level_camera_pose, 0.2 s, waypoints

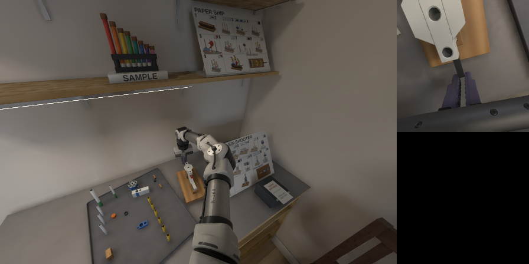R -94 624 642, -1 100 -1, -94 -1 -35, 9. Base. Head 0 31. Camera 698, 0 52 85, 100 0 0
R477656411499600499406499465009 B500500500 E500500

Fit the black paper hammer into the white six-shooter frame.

R475656414499600500406499465000 E501499
